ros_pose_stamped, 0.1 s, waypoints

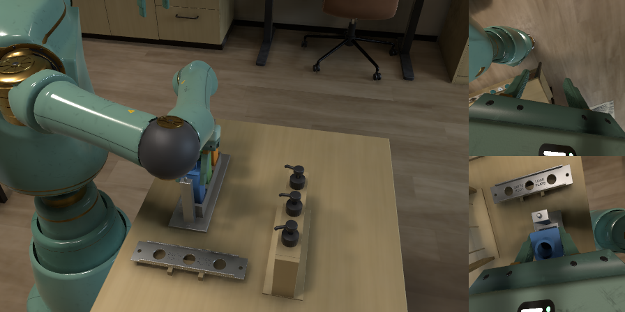R 336 -269 109, -17 -37 -91, -91 42 0, 44. L 331 237 293, -7 11 -99, 86 51 0, 68. Base. Camera 265 -966 776, 18 73 -66, 97 -24 0
right_pose: {position: {x: 0.3363, y: -0.2689, z: 0.1094}, orientation: {x: 0.527, y: -0.824, z: 0.114, w: 0.175}}
right_gripper: {position: 0.0444}
left_pose: {position: {x: 0.3309, y: 0.2366, z: 0.2926}, orientation: {x: -0.492, y: -0.868, z: -0.032, w: 0.056}}
left_gripper: {position: 0.0684}
base: {forward: 0.0000, left: 0.0000, turn_left: 0.000}

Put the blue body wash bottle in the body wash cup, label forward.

right_pose: {position: {x: 0.3357, y: -0.2687, z: 0.1070}, orientation: {x: 0.523, y: -0.827, z: 0.112, w: 0.174}}
right_gripper: {position: 0.0684}
left_pose: {position: {x: 0.3315, y: 0.2373, z: 0.2926}, orientation: {x: -0.492, y: -0.868, z: -0.034, w: 0.060}}
